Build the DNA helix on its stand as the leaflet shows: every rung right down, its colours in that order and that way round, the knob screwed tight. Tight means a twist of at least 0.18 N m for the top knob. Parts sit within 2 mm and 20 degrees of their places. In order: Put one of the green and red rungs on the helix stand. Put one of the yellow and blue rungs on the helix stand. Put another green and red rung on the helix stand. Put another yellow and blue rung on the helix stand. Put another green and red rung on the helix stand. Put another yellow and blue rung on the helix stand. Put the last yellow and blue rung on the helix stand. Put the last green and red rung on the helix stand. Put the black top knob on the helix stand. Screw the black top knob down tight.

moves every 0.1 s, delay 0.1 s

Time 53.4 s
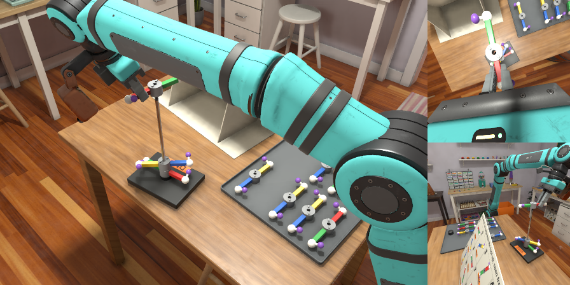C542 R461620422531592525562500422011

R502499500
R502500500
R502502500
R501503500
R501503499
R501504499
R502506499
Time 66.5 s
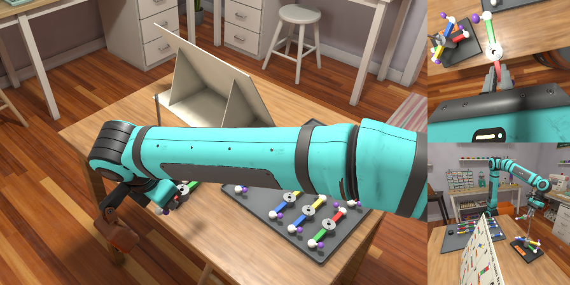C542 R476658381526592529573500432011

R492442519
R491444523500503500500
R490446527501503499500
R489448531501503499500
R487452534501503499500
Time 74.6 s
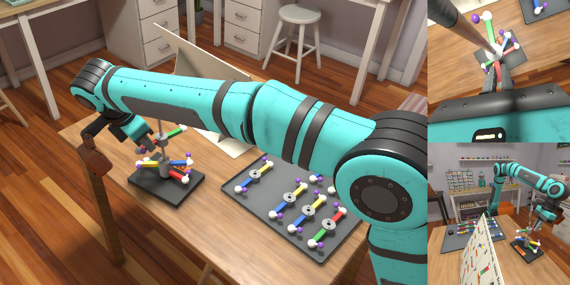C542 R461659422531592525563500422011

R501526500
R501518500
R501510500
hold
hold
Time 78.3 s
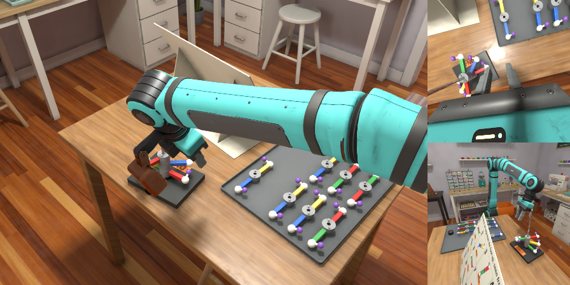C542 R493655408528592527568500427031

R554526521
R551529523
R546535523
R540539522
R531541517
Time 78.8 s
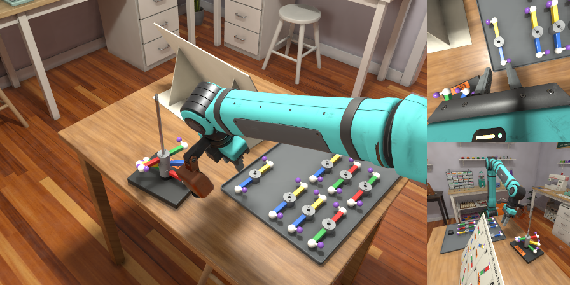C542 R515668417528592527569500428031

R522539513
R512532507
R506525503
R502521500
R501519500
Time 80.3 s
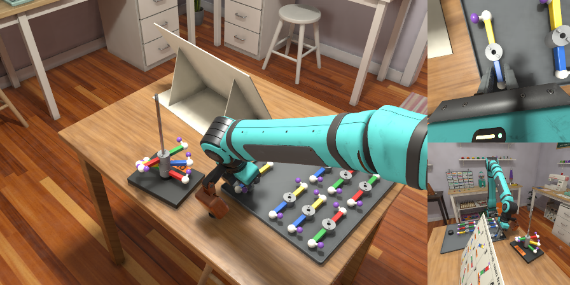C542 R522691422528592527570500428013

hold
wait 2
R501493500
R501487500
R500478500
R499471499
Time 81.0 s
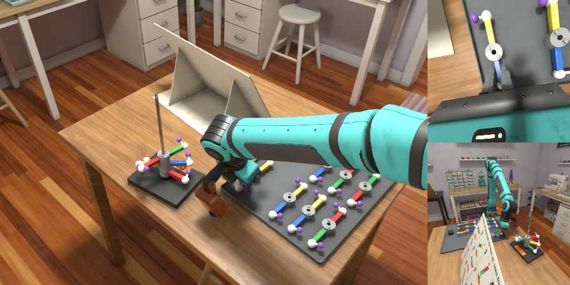C542 R522689422528592527570500429011

R498463499
R497456498
R494448496
R491442495
R487438495500499499500
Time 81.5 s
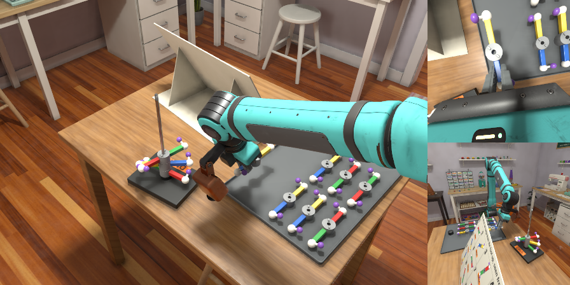C542 R520672421528592527570500429011

R484438495500497499500
R481439496500495500500
R478441495500494500500
R473442495500493500500
R468444495500492500500
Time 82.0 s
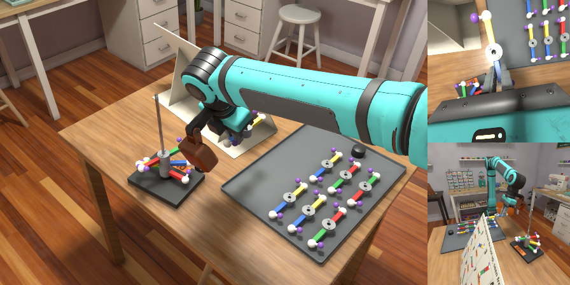C542 R512646419526592529574500433011

R463447496501490500500
R460450496501488500500
R456454497501486500500
R453458497500485500500
R448465500500483500500
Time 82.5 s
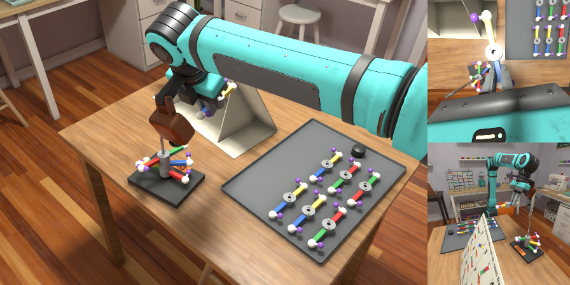C542 R495624418521592533584500446011

R446471501500482500500
R446480503500483500500
R450488503501484501500
R459499504501488501500
R469507503501492501500
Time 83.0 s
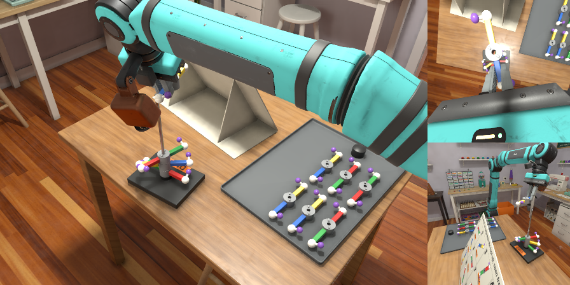C542 R472615419513592537595500468011

R482512502
R491512501
R498509500500499500500
R500505499
hold
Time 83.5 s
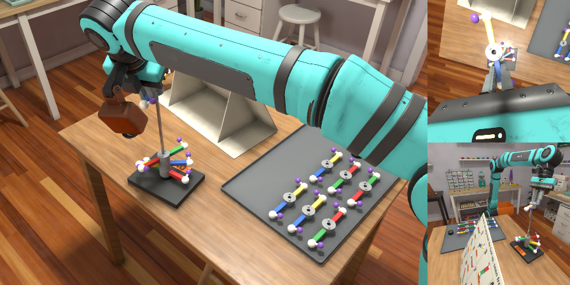C542 R465620420511592538596500473011

hold
hold
R502500500
R502501499
R502502499
R502503499
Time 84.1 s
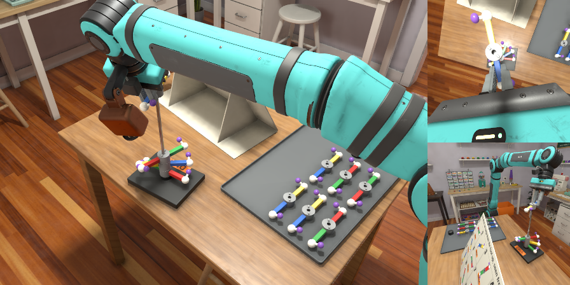C542 R465621420511592538596500473011

R501504500
R501505500
R501505500
R502504499
R502502499
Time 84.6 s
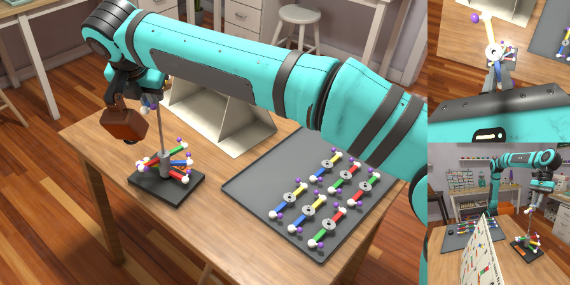C542 R465623420511592538596500473011

R501501499
R501500500
hold
hold
hold
hold
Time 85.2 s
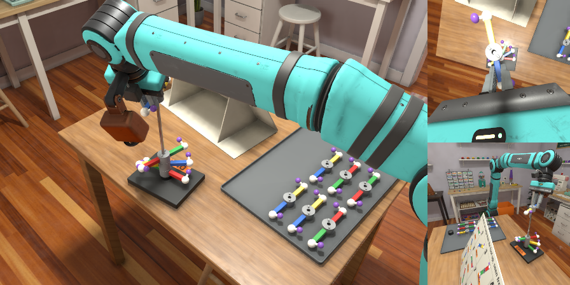C542 R465624420511592538596500473011

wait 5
R501499500
R501501500
R501502500
R501502499
R502502499
R502502499
R502502500
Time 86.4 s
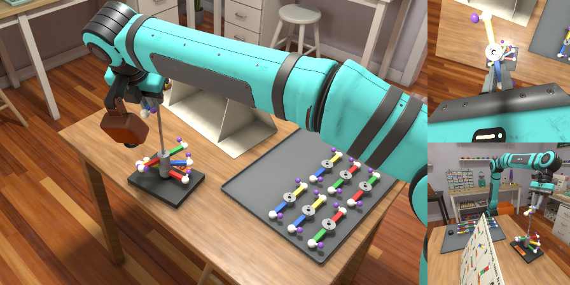C542 R465625419511592538596500473011

R501501500
hold
hold
hold
R501500499
R501502499
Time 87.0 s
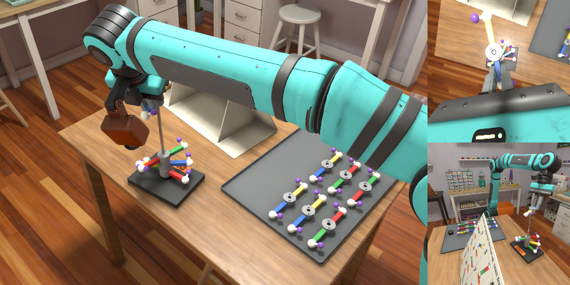C542 R465627420511592538596500473011

R502505499
R502507500
R502511500
R501515500
R501521500
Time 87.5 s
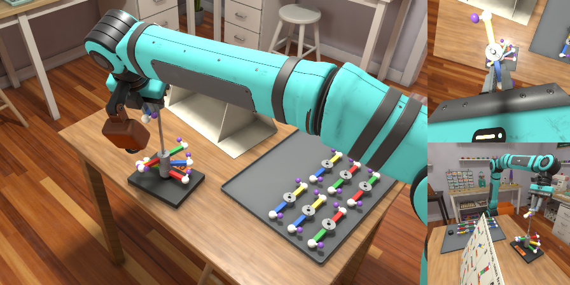C542 R465629419511592538596500473011

R502526499
R502532499
R501535499
R501537499
R501538499
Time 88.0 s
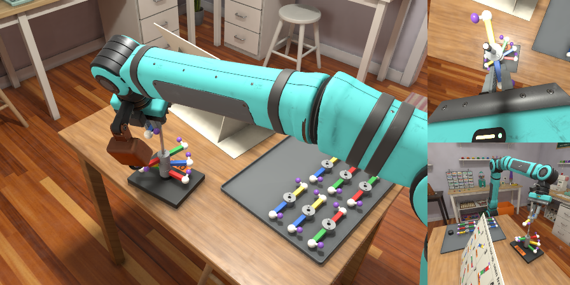C542 R465641419511592538596500473011

R501538499
R501537500
R501533500
R502529500
R502522499
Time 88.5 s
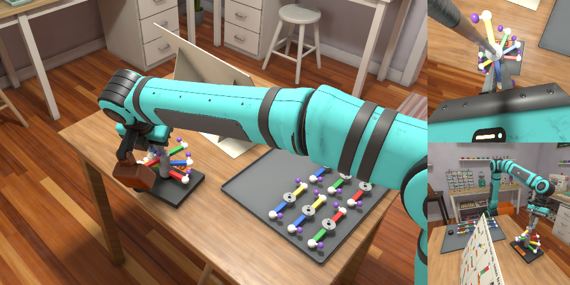C542 R465658420511592538596500473011

R501516499
R501508499
R501503500
hold
hold
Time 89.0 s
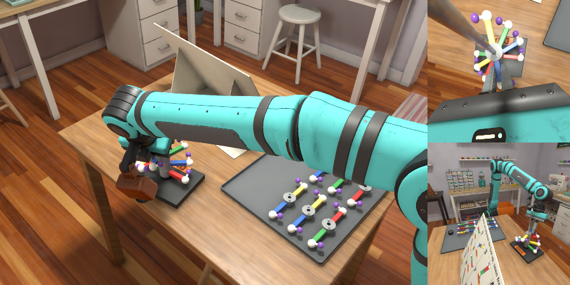C542 R465665419511592538596500474011

hold
R501500500
R501502499
R501503499
R501502499
R501501500
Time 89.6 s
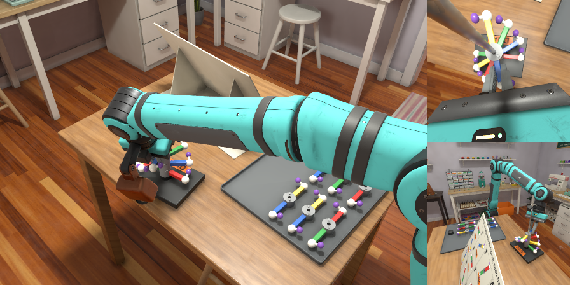C542 R465666419511592538596500473011

R501501500
hold
hold
R501501500499500500520
R501500500
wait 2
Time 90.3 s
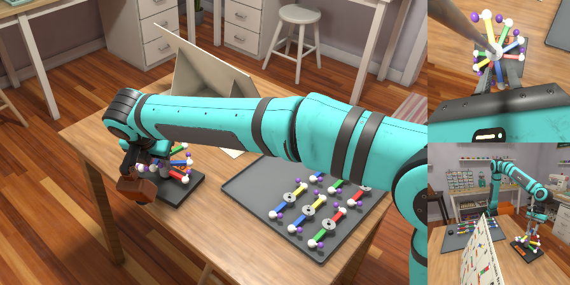C542 R465667419511592538596500473031

hold
hold
R501492497
R501485493
R503476487
R506470482
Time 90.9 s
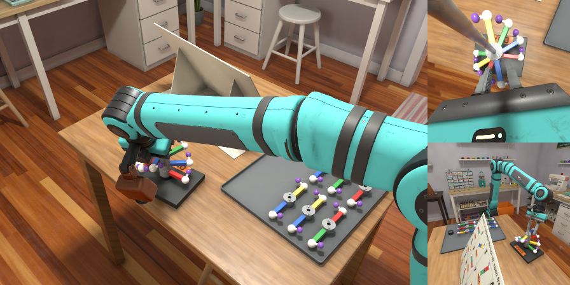C542 R465665419511592538596500473031

R516467475500503501500
R528466470500506501500
R541473469500511500500
R550481471500514500500
R556492476500516500500
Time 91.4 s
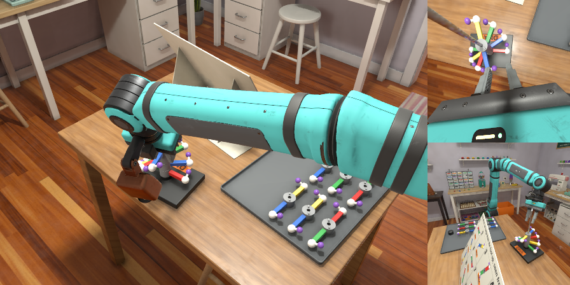C542 R473653408512592538595501468031

R560499480500516500500
R561505485499516499500
R561509489499515499500
R561513493499514499500
R560516496500513500500
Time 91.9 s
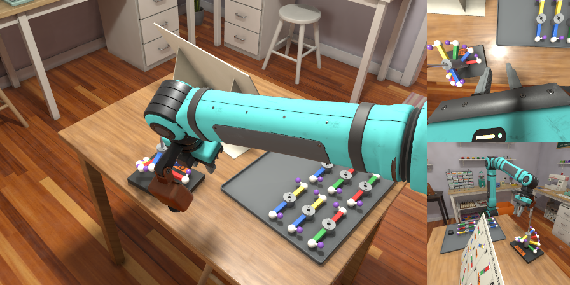C542 R497653400521592533585500447031

R559519498500512500500
R557522500500512500500
R556525501500510500500
R555529502500509500500
R551534503500506500500
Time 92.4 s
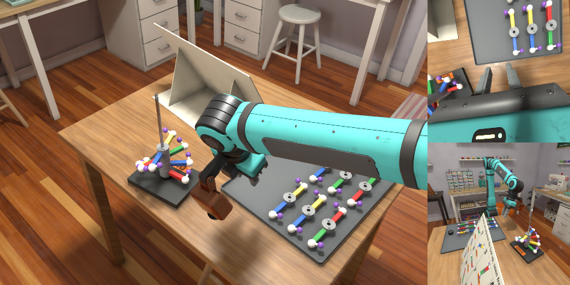C542 R522661399526592529574500433031

R546537504500504499500
R535538504
R525536503
R515530502
R508524501
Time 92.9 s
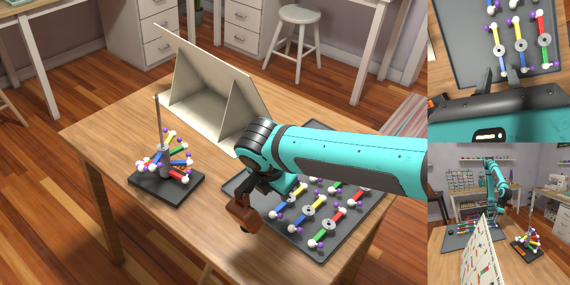C542 R540677400528592527570500428031

R503520500
R501519500
R501518499
R501515500
R501512499
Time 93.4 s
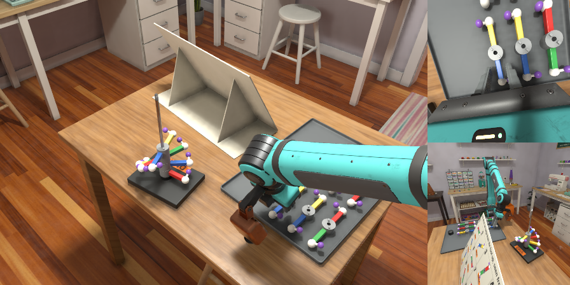C542 R542687401529592527570500428031

R501509499
hold
hold
hold
R500499500500500501469
